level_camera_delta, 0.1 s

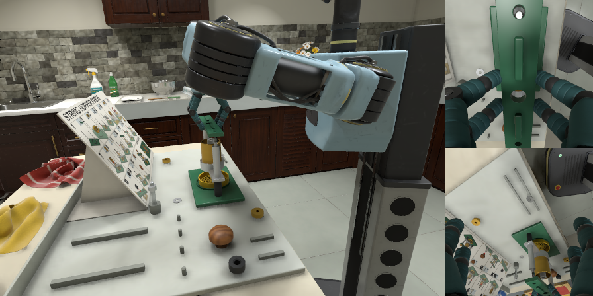R -29 127 976, -8 97 -25, 95 0 -31, 112, tips 18 -66 131, 19 66 131, -19 66 131, -19 -66 131. L -42 172 685, 0 100 0, 98 0 21, 30, tips 18 23 131, 19 -23 131, -19 -23 131, -19 23 131. Base. Camera 377, -1 34 94, 100 4 0

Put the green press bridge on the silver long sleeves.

R500500500t500500500i500500500m500500500r500500500 L500502501500500500485t500485495i500525489m500525490r500477491 B500500500
